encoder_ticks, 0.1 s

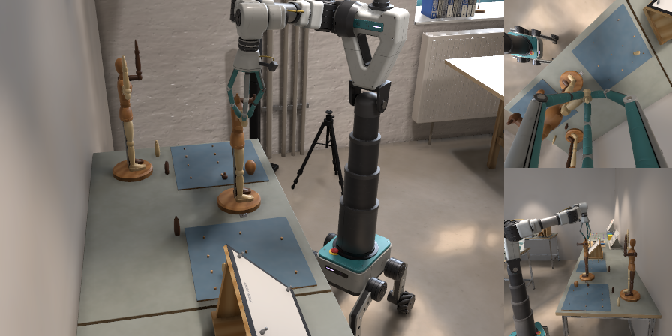R joints 102 16 -88 73 95 -100 76, 679 -59 370, 4 -6 -100, 94 -34 6, 15, tips 0 -16 198, 12 6 199, -13 6 199. Torso joints 489. Base. Camera 1920 975 1050, -69 -56 -47, -63 78 0
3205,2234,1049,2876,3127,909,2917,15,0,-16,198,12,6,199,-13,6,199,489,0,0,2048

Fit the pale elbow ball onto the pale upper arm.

3206,2234,1050,2875,3127,907,2917,1,1,-5,195,2,-3,195,-4,-1,196,489,0,0,2048
